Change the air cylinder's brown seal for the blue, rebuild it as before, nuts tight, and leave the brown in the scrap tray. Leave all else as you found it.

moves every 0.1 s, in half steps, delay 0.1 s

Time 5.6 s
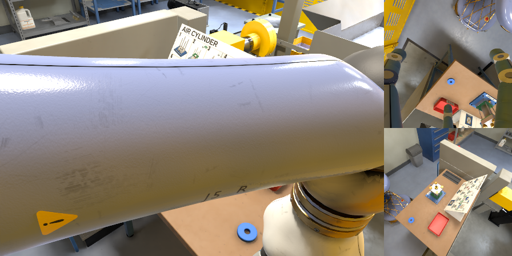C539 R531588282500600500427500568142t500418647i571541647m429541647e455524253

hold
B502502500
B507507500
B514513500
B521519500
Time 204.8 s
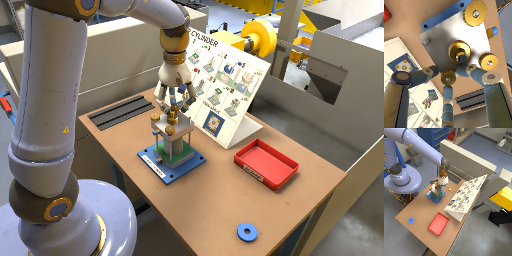C539 R492622417500600500410500544035t500475646i522512646m477513646e457528351

R502498500500592500500
R500500500500590500500
R500500500500568500500
R500500500500532500500
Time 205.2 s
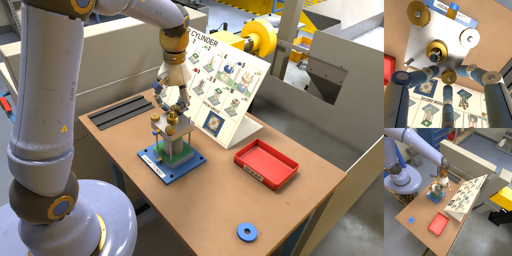C539 R491622417500600500453500588035t500475646i522512646m477513646e456528351

hold
R500500500
hold
Rt500504500i496498500m504498500
hold
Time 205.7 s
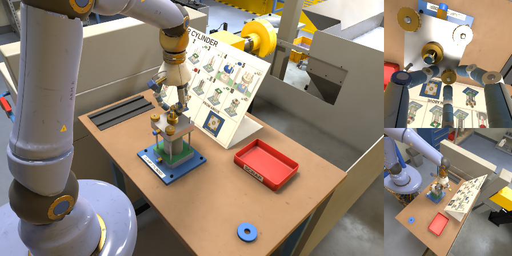C539 R491622417500600500456500590034t500475646i521512646m478513646e456528351

Rt500504500
Rt500504500i497498500m504498500
Rt500504499i494497498m505497498
Rt500515493i480488489m520489489
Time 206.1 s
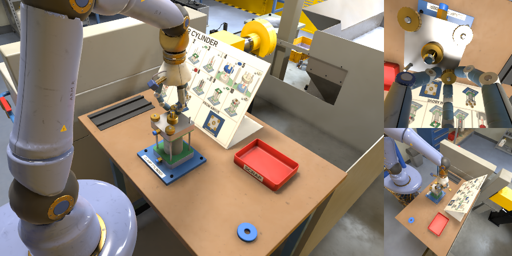C539 R491622417500600500456500590024t500481646i518510646m482510646e456528351

Rt500517491i477487486m522487486
Rt500515492i479488487m520489488
R500498498500480500500t500514493i481489488m518489489
R500498500500442500500i481489489m518489490
R500496500500416500500i482489489
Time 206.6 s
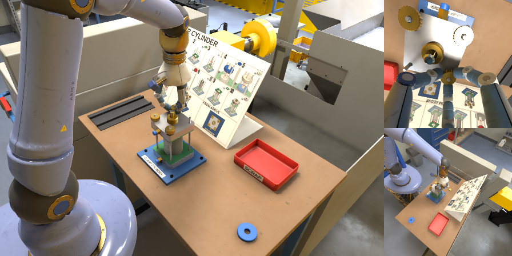C539 R491622417500600500445500584021t500482645i516510645m484509645e456528351

R500496498500408500500i481488488m520489489
R500496498500406500500t500517492i478486486m523488486
R502496500500408500500t500519490i477485484m525487484
R502498500500432500500t500519489i476484483m526486483
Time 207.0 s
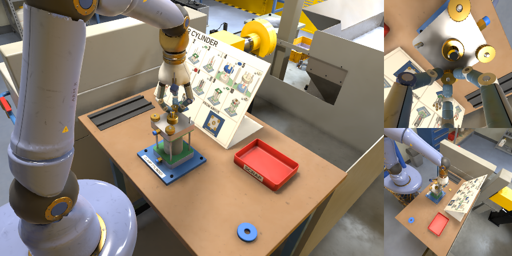C539 R492622417500600500404500529020t500482645i515510645m483509645e458528350

R502498500500468500500t500518490i477485484m525486484
Rt500517491i478486485m523487485
hold
hold
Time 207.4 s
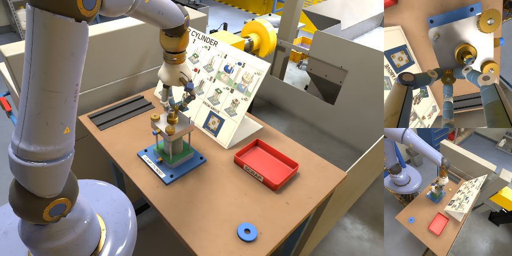C539 R492622417500600500400500506021t500482645i516510646m483510646e458528350

Rt500508496i489492494m512493494
Rt500500499i499500500m501500500
Rt500499500i501500500m499500500
Rt500499500i501500500m499501500
R500498500t500498500i501500499m499500499
Rt500497500i502501499m498501499
Ri502501499
Rm498501500
R500500500500522500500t500498501i503501501
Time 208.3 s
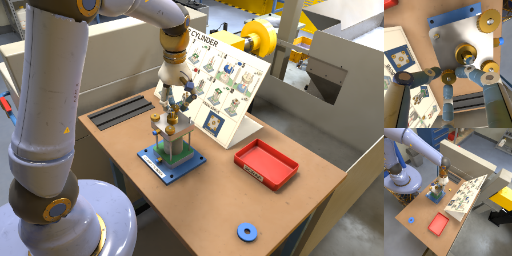C539 R492621417500600500400500507029t500478645i519512645m480512645e458528350

R500500500500558500500t500497501m498501501
R500500500500582500500t500497501
R500500500500594500500i502501501
R500500500500594500500t500498500
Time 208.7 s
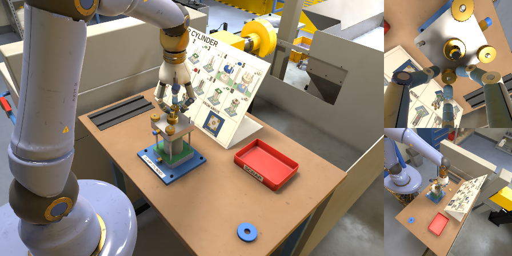C539 R492621417500600500419500559034t500475646i522512646m478513646e457528351

R500500500500590500500
R500500500500568500500t500499500
R502500500500532500500
hold
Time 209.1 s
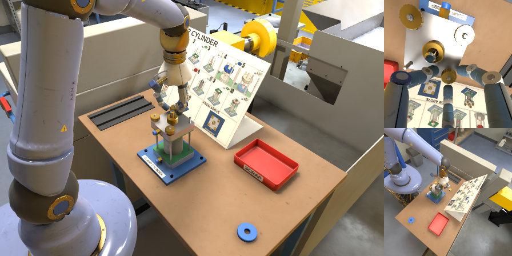C539 R492621417500600500456500590036t500474646i522513647m478513646e456528351

R500500500
hold
Rt500504501i495497500m503498501
hold
Rt500505500i495497500m504497500
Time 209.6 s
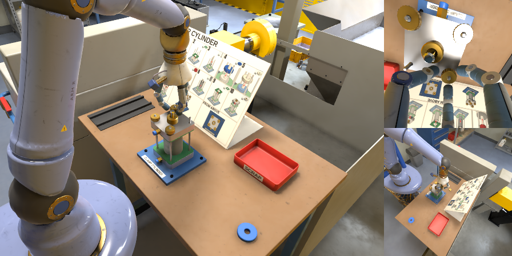C539 R492622417500600500456500590030t500477647i520511647m480512647e456528352

Rt500504498i495497497m505497497
Rt500513494i483490491m517490491
Rt500520489i473484482m525485483
Rt500522488i470483479m526485482
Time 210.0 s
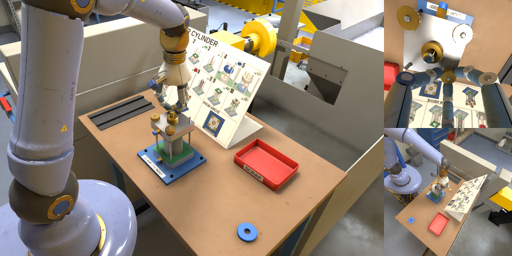C539 R492622417500600500456500590020t500482645i517510646m486508644e456528352

Rt500516492i477486485m519489488
R500498498500480500500m518490488
R500498498500442500500t500515492m518490489
R502496498500416500500t500516491i477484484m520490487
R502498498500408500500t500518490i474482481m523488485
